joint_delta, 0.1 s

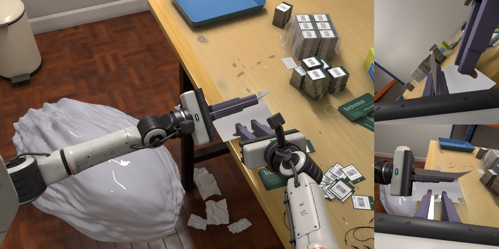R joints -53 130 42 83 -16 25 -56, 679 -242 17, 66 57 -49, 65 -76 0, 28. L joints 74 -14 -62 34 -115 3 -49, 752 -226 35, 72 -69 2, -53 -57 -63, 2. Torso joints 20. Camera 27 -380 775, 60 27 -75, 41 -91 0

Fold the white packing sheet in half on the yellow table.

R498503497498499503501500 L562516292474596429696498
